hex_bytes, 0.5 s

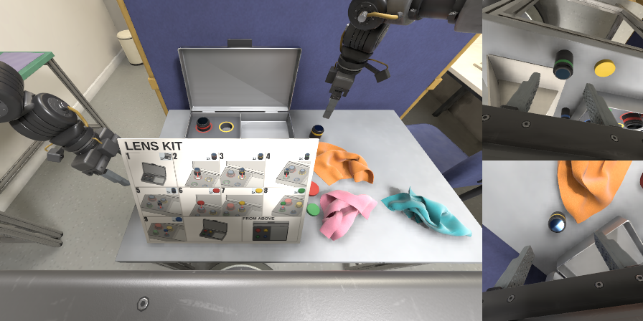R 293 380 496, 0 100 0, -46 0 -89, 90. L -318 440 280, 34 94 0, 0 0 100, 65. Base. Head 0 54. Camera 547, 0 81 58, 100 0 0

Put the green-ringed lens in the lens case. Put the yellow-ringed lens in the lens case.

7E57BE8AB7FD7FFC43482800800800800800800688800800800800800
